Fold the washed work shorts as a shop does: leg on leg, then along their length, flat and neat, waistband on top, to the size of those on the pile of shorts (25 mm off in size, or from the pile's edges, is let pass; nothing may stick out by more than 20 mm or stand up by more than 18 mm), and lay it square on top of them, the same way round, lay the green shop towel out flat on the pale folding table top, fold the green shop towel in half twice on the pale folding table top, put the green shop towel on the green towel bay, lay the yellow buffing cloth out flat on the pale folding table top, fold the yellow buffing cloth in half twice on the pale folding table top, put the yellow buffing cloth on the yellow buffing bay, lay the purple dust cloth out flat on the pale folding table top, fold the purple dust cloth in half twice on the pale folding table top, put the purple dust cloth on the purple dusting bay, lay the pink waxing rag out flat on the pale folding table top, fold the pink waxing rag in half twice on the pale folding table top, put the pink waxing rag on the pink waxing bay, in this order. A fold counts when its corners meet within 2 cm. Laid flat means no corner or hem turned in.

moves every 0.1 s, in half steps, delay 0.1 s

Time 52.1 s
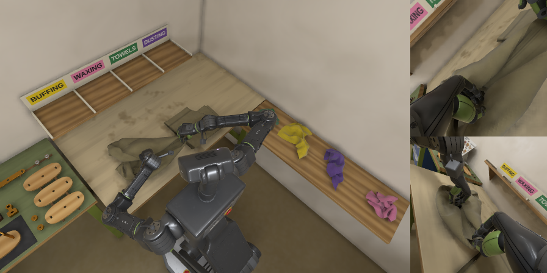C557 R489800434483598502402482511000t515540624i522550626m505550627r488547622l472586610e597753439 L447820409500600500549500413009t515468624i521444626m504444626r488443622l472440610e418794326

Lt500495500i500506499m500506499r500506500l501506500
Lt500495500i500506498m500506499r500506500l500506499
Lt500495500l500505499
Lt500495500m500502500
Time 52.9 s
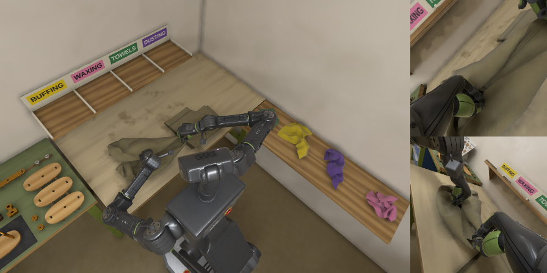C557 R489799434483598502402482511000t515540624i522550626m505550627r488547622l472586610e597753439 L447820409500600500549500413000t515460625i521450625m504452626r487453622l472451609e418794326

Lt503475489i498512495m501507496
Lt505463479i498519491m501511494
Lt506463478i498522489m501512493
hold
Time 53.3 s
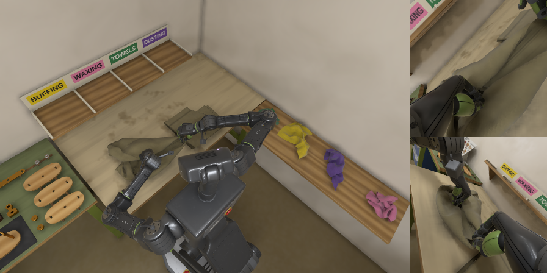C557 R489799434483598502402482511000t515540624i522550626m505550627r488547622l472586610e597753439 L447820409500600500549500413000t515454624i520447626m506452626r487453622l472451609e418794326

hold
hold
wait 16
L501492495
L503488494t504475486i498516493m500506496r499495501l498496502
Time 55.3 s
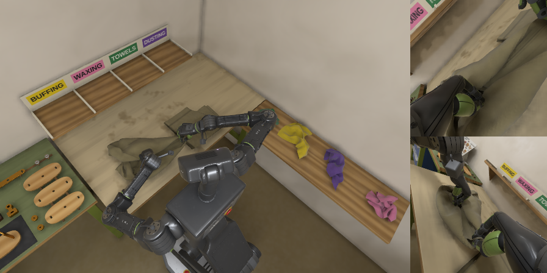C557 R489800434483598502402482511000t515540624i522550626m505550627r488547622l472586610e597753439 L447819409500600500549500413000t515453623i521448626m505453626r487453622l472451609e418794326

L503486494t501502498i500495499m499485502r499480502l497484503
L503486494t500526502i501477500m499470501r498470501l499471501
L501486495t500534502i502474500m499470500r500471500l502471499
L501488495i501479500r502485498
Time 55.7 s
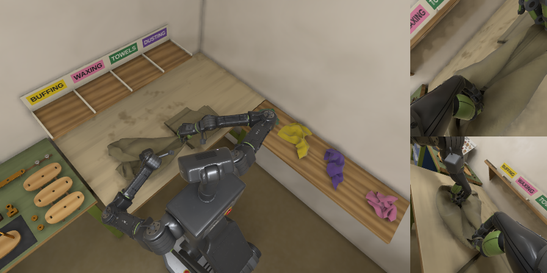C557 R489799434483598502402482511000t515540624i522550626m505550627r488547622l472586610e597753439 L448817408500600500549500413018t515466624i520434626m505432627r486429624l470429612e418793326

L502492496i501490499m500491498r502493498l502492498
Lt500505499m500496499
hold
hold
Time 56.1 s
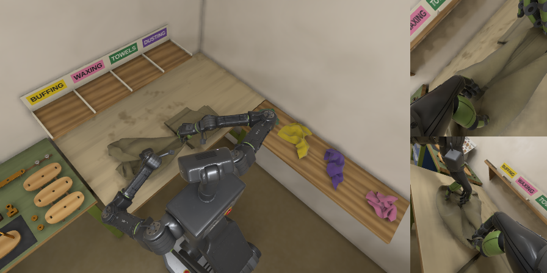C557 R489799434483598502402482511000t515540624i522550626m505550627r488547622l472586610e597753439 L448816408500600500549500413054t515488625i521419625m504418625r488418622l472416609e418793326

hold
L499502498
L499504498
L501508497
L501508497
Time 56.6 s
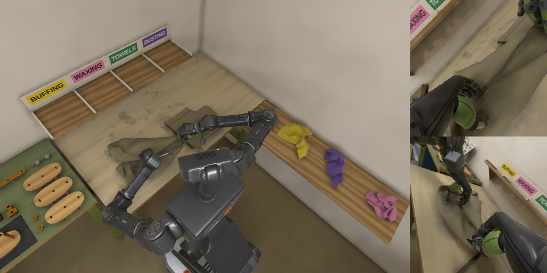C557 R489799434483598502402482511000t515540624i522550626m505550627r488547622l472586610e597753439 L448816408500600500549500413055t515488624i521418625m504418625r488418622l472416609e418793326

L499508498
L499508498
L501508497
L501508497
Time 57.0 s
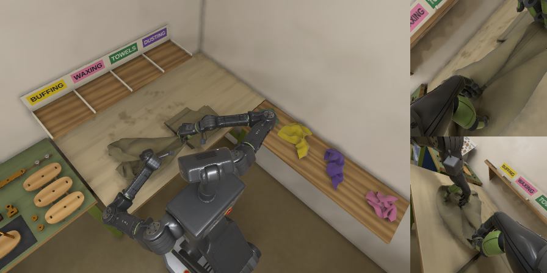C557 R489799434483598502402482511000t515540624i522550626m505550627r488547622l472586610e597753439 L448819408500600500549500413055t515488624i521418625m504418625r488418622l472416609e418794326

L499508498
L499510498
L501510497
L501508497
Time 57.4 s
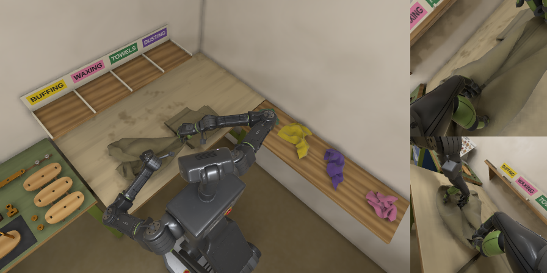C557 R489799434483598502402482511000t515540624i522550626m505550627r488547622l472586610e597753439 L448821408500600500549500413055t515488624i521418625m504418625r488418622l472416609e419795325

L499508498
L499510498
L501510497
L502508496
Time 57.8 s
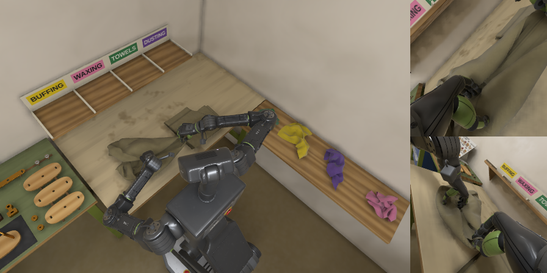C557 R489800434483598502402482511000t515540624i522550626m505550627r488547622l472586610e597753439 L448823408500600500549500413055t515488624i521418625m504418625r488418622l472416609e419796324

L501508497
L501508497
L501508497
L501510497
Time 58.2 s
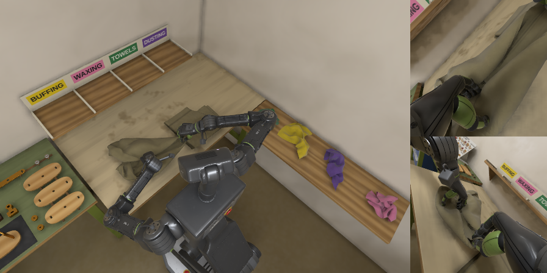C557 R489800434483598502402482511000t515540624i522550626m505550627r488547622l472586610e597753439 L448826408500600500549500413055t515488624i521418625m504418625r488418622l472416609e419797323

L501510497
L501510497
hold
Lm499500501
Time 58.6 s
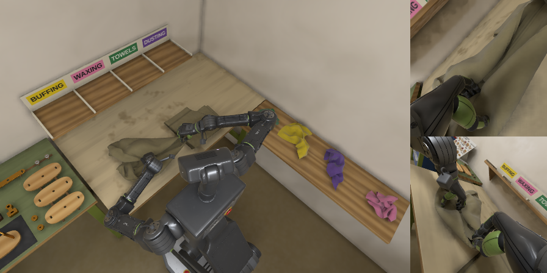C557 R489799434483598502402482511000t515540624i522550626m505550627r488547622l472586610e597753439 L448828408500600500549500413055t515488624i521418625m504418625r488418622l472416609e420798323

hold
Li499500500
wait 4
Lt500496500i500504500m500504499r500504500l500504500
L501498497t500495500i501505500m500506499r500505500l500505500
L501496497t500495500r500505500l500505500
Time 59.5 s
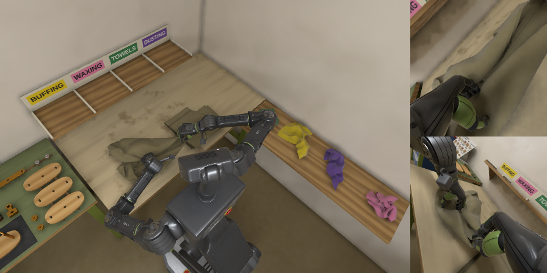C557 R489800434483598502402482511000t515540624i522550626m505550627r488547622l472586610e597753439 L448828408500600500549500413050t515486624i521421625m504421625r488421622l472419609e420798323

Lt500496500i500505500m500505500r500505500l500505500
Lt500496500i500505500m500504500r500505500l500505500
L501496497t500496500i500505500m500504500r500505500l500505500
Lt500496500i500505500m500504500r500505500l500505500
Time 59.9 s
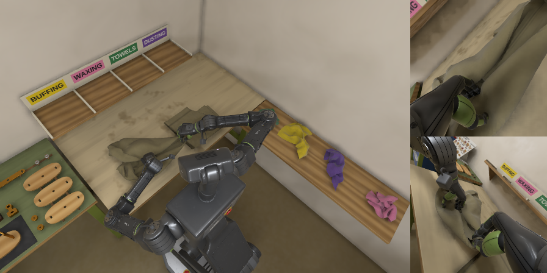C557 R489800434483598502402482511000t515540624i522550626m505550627r488547622l472586610e597753439 L448828408500600500549500413040t515482624i521426625m504427625r488427622l472426609e420798323

Lt500496500i500505500m500504500r500505500l500505500
Lt500496500i500505500m500504500r500505500l500505500
Lt500496500i500505500m500504500r500505500l500505500
Lt500496500i500505500m500504500r500505500l500505500
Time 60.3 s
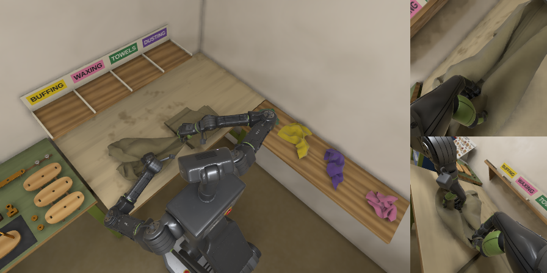C557 R489799434483598502402482511000t515540624i522550626m505550627r488547622l472586610e597753439 L448828408500600500549500413031t515477624i521432625m504432625r488433622l472432609e420798323

Lt500495500i500505500m500504500r500505500l500505500
Lt500495500i500506500m500504500r500505500l500505500
Lt500495500i500506500m500505500r500505500l500505500
Lt500495500i500506500m500505500r500505500l500505500
